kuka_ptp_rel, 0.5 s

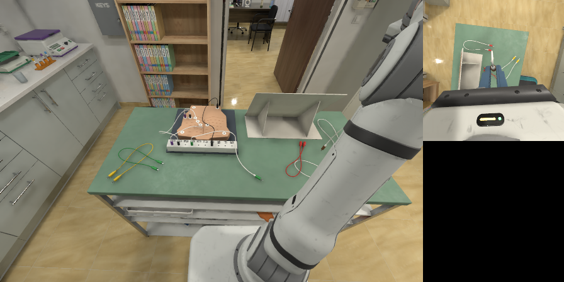R joints 38 18 67 -14 77 43, 497 -406 466, 11 -38 -92, -98 -19 -4, 11. Torso joints 541. Base. Head 0 48. Camera 3 150 690, 67 0 -74, 0 -100 0

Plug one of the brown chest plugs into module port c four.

PTP_REL {A1 -8.11, A2 -10.51, A3 8.04, A4 -10.74, A5 -2.33, A6 4.91}
GRIP(0.3)
